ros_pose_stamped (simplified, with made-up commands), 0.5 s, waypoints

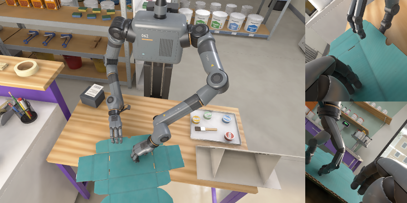R 508 -153 850, 55 16 -82, 79 23 57, 35, tips 17 21 123, 26 72 125, 6 73 125, -15 73 121. L 569 -21 819, 0 0 -100, -40 92 0, 30, tips 17 -24 124, 26 -71 125, 6 -70 124, -15 -70 121. Base. Camera 1028 69 1752, -68 -6 -73, -12 99 3
right_pose: {position: {x: 0.5084, y: -0.1533, z: 0.8496}, orientation: {x: 0.571, y: 0.764, z: 0.242, w: 0.180}}
right_gripper: {position: 0.0346}
right_thumb: {thumb_x: 0.0166, thumb_y: 0.0214, thumb_z: 0.1234}
right_index: {index_x: 0.0258, index_y: 0.0721, index_z: 0.1247}
right_middle: {middle_x: 0.0056, middle_y: 0.0729, middle_z: 0.1249}
right_ring: {ring_x: -0.0149, ring_y: 0.0726, ring_z: 0.1210}
left_pose: {position: {x: 0.5686, y: -0.0210, z: 0.8195}, orientation: {x: 0.202, y: -0.979, z: -0.002, w: 0.001}}
left_gripper: {position: 0.0305}
left_thumb: {thumb_x: 0.0170, thumb_y: -0.0236, thumb_z: 0.1240}
left_index: {index_x: 0.0257, index_y: -0.0709, index_z: 0.1248}
left_middle: {middle_x: 0.0056, middle_y: -0.0703, middle_z: 0.1244}
left_ring: {ring_x: -0.0147, ring_y: -0.0702, ring_z: 0.1212}
base: {forward: 0.0000, left: 0.0000, turn_left: 0.000}

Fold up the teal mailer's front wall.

right_pose: {position: {x: 0.5252, y: -0.1479, z: 0.8326}, orientation: {x: 0.572, y: 0.763, z: 0.241, w: 0.180}}
right_gripper: {position: 0.0349}
right_thumb: {thumb_x: 0.0165, thumb_y: 0.0213, thumb_z: 0.1235}
right_index: {index_x: 0.0256, index_y: 0.0724, index_z: 0.1247}
right_middle: {middle_x: 0.0056, middle_y: 0.0730, middle_z: 0.1249}
right_ring: {ring_x: -0.0150, ring_y: 0.0725, ring_z: 0.1211}
left_pose: {position: {x: 0.5687, y: -0.0200, z: 0.8149}, orientation: {x: 0.202, y: -0.979, z: 0.000, w: 0.001}}
left_gripper: {position: 0.0317}
left_thumb: {thumb_x: 0.0168, thumb_y: -0.0215, thumb_z: 0.1239}
left_index: {index_x: 0.0257, index_y: -0.0699, index_z: 0.1248}
left_ring: {ring_x: -0.0151, ring_y: -0.0702, ring_z: 0.1212}
